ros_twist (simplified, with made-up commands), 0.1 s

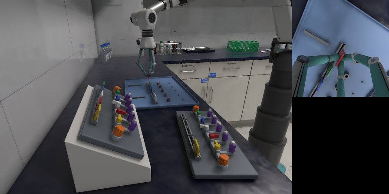R 313 -559 62, 0 0 -100, -80 59 0, 0, tips 0 -7 199, 3 4 198, -4 3 198. Base. Camera 985 122 326, -64 -67 -38, -72 70 -2

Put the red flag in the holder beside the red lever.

twist: {linear: {x: 0.033, y: 0.055, z: 0.018}, angular: {x: 0.00, y: 0.00, z: 0.00}}
gripper: {position: 0.042}
thumb: {thumb_x: 0.000, thumb_y: 0.000, thumb_z: 0.000}
index: {index_x: 0.000, index_y: 0.000, index_z: 0.000}
middle: {middle_x: 0.000, middle_y: 0.000, middle_z: 0.000}
cmd_vel: {linear: {x: 0.000, y: 0.000}, angular: {z: 0.00}}
